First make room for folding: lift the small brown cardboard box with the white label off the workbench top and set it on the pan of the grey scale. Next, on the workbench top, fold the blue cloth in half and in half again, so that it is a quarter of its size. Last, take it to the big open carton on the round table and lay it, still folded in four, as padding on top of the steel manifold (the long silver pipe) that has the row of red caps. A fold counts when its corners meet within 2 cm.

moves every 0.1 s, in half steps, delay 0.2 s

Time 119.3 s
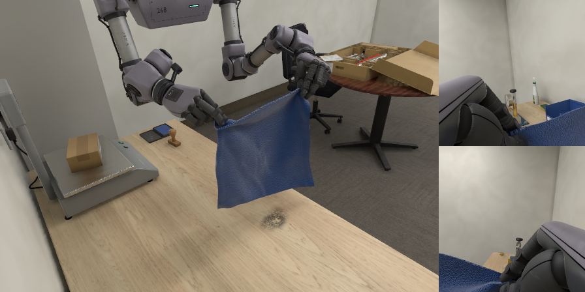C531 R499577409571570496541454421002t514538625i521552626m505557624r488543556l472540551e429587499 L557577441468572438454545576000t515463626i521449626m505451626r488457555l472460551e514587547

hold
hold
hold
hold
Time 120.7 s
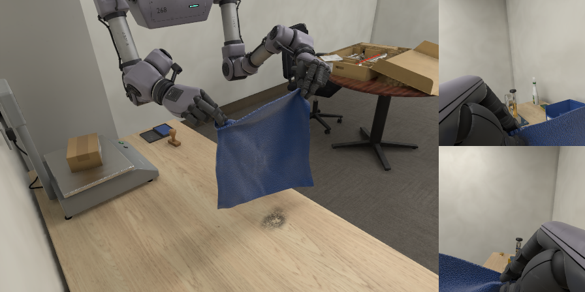C531 R499577409571570496541454421002t514538625i521552626m505557624r488543556l472540551e429587500 L557577441468572438454545576000t515463626i521449626m505451626r488457555l472460551e515587547

B504528469
Rm500497499 B506534463
B507539456
B508545449
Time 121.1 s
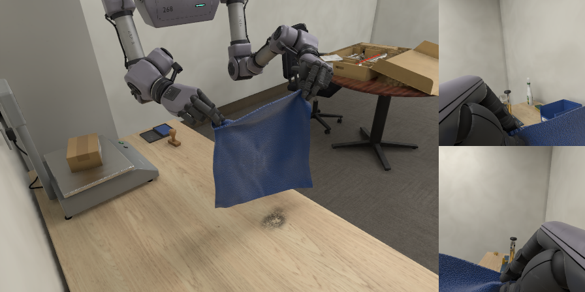C531 R497577409571570491536454419002t514538625i521552626m505557624r488543556l472540551e433587504 L557577438464572441459545579000t515463626i521449626m505451626r488457555l472460551e522587546

B509550443
B510554439
B511559433
B511561430
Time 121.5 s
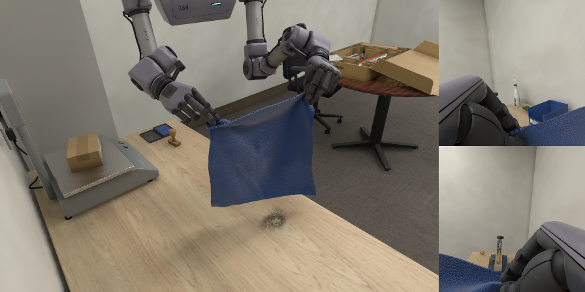C531 R494577411569570482524454414002t514538625i521552626m505557624r488543556l472540551e444587514 L557577431456572446470545584000t515463626i521449626m505451626r488457555l472460551e537587543

B513565426
B514569421
B515573417
B515575415
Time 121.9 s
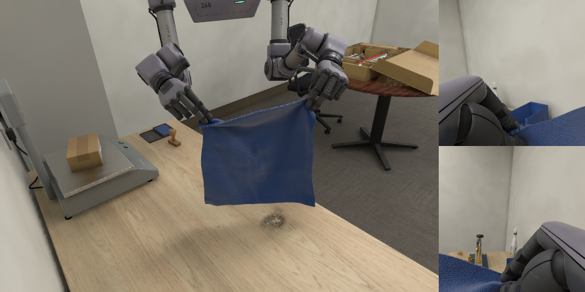C531 R490577414564570469507454411002t513538625i521552626m505557624r488543556l472540551e461587524 L556577421447572456487545589000t515463626i521449626m505451625r488457555l472460551e558587534

B515576414
L500498500498500500500 B516577413
B516575414
R498500498500500500500 B516576414
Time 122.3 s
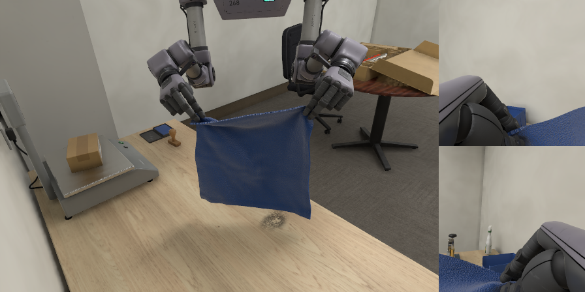C531 R486577418554570454485454412002t513538625i521552626m505557624r488543556l472540551e484587532 L552577409438572470509545589000t515463626i521449626m505451625r488457555l472460551e581587519

B516577412
B515574416
L498500500 B515574416
B514571419
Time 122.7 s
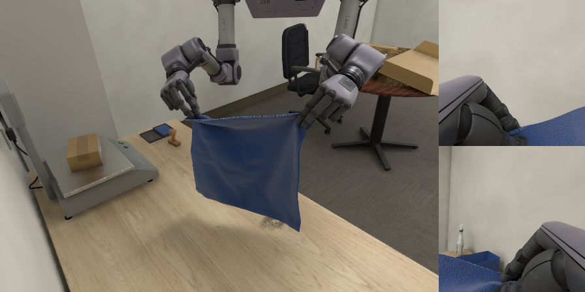C531 R483577423542570442464454419002t513538625i521552626m505557624r488543556l472540551e509587534 L545577398432572485530545584000t515463626i521449626m505451625r488457555l472460551e600587498

B514568422
B513565425
B512561430
B510557435
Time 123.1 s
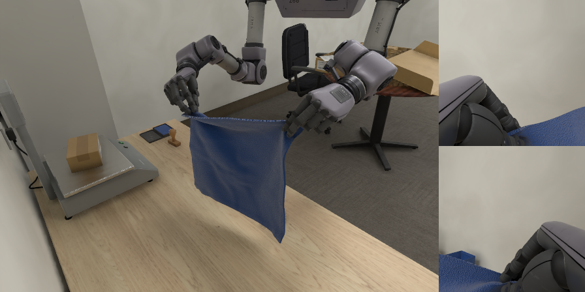C531 R481577428527570434446454429001t513538625i521552626m505557624r488543556l472540551e533587531 L536577390431572502549545574000t515463626i521449626m505452625r488457555l472460551e612587474

B509553440
B508549445
B508544450
B507538457
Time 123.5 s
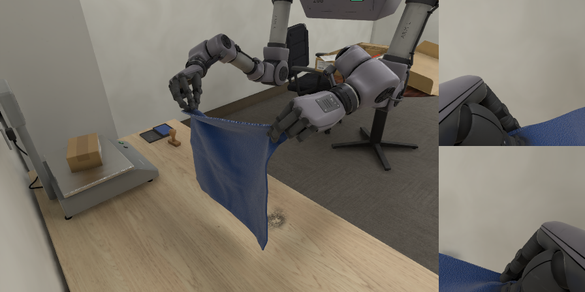C531 R481577433514570430434454441001t512539625i521552626m505557624r488543556l472540551e551587524 L527577385432572515562545564000t515463626i521449626m505452625r488457555l472460551e618587453

B505533463
B504527470
B503520477
B502514484
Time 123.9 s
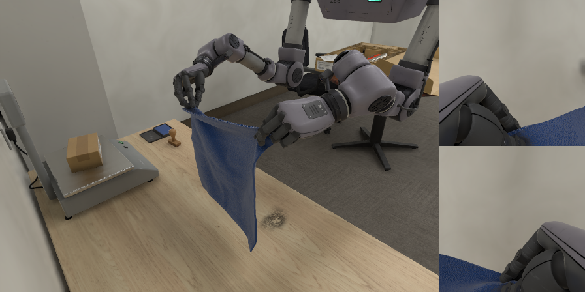C531 R481577436505570429427454450001t512539625i521552626m505558624r488543556l472540551e562587517 L520577383435572523570546555000t515463626i521449626m505452625r488457555l472460551e620587438

B501507492
hold
hold
hold
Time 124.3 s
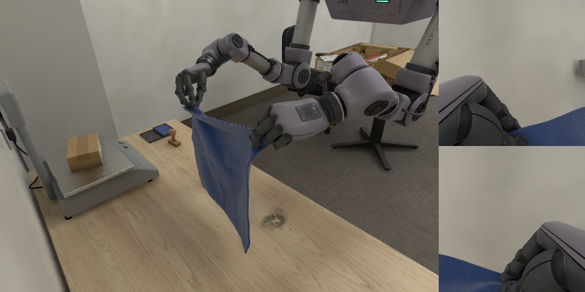C531 R481577437502570429424454453001t512539624i521552626m505558624r488543556l472540551e566587514 L518577382436572527572546552000t515463626i521449626m505452625r488457555l472460551e620587433

hold
R475502483502500502500 L475502483498500500500
R450504464502502504500 L450504466496498500500
R434502453502502506500 L434502453496498500500
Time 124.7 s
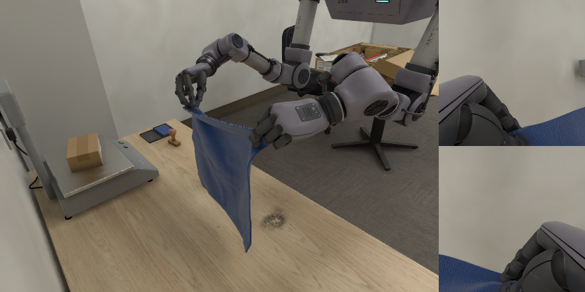C531 R481577437502570429424454453001t512539624i521552626m505558624r488543556l472540551e566587514 L518577382436572527572546552000t515463626i521449626m505452625r488457555l472460551e620587433

R436504455502502504500 L436504455496498498500
R438506457504502504500 L438506457496498498500
R438504455504504506500 L436506457494498500500
R438504455 L436506455494498500500
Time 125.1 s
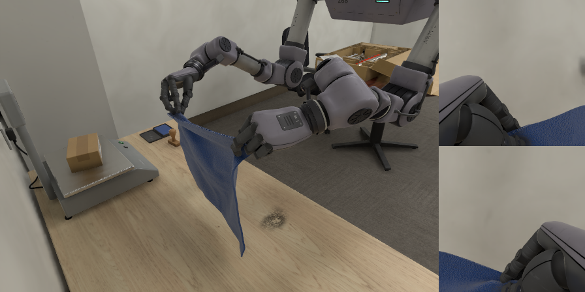C531 R470578430499571430425453453001t512539625i521552626m505558624r488543556l472540551e557583508 L507578375436573525572546551000t515463626i521449626m505452625r488457555l472460551e612583426

R438506457502504504500 L438506455494498500500
R436504457502502506500 L438504457494498500500
R438504455504502506500 L438504457
R440506457504504506500 L438506457496496500500
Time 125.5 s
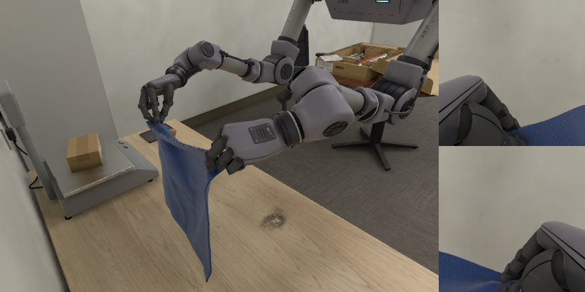C531 R457579420496573431426452453001t512539625i521552626m505558624r488543556l472540551e546577500 L494579365436574522572548550000t515463626i521449626m505452625r488457555l472460551e602576418

R438506455 L436506455494496500500
R438504457502502504500 L438504457494498498500
R440504461502502506500 L440504459494498498500
R463502474 L461502474
